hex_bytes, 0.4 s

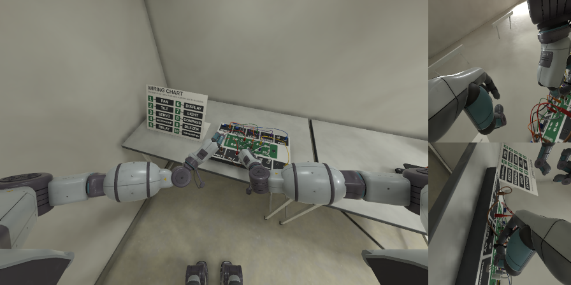R 219 671 453, 56 58 59, -67 -10 74, 0, tips 24 43 134, 27 68 137, 9 56 78. L 19 540 460, 37 34 86, -53 84 -10, 6, tips 24 -39 133, 27 -77 135, 9 -54 93. Base. Head 0 51. Camera 741, 0 78 63, 100 0 0

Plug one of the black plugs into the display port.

800800800800800800FED80B8417E68037CD7E6800800800800800800800800800F23800800800800800800800800800800800800800800
